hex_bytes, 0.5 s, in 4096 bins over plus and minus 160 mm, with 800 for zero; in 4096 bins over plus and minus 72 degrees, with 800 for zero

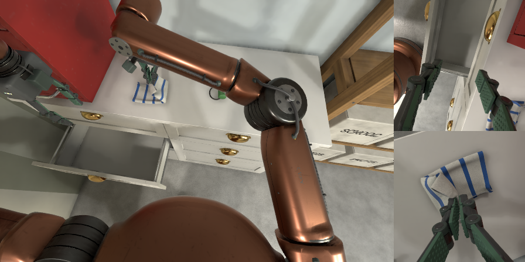R -168 493 415, -18 98 13, -97 -20 17, 4. L -386 446 256, 0 100 0, 18 0 98, 60. Camera 587, 0 92 39, 100 0 0

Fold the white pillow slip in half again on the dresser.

8298939107C27D781AFFF8017FE800800800800905
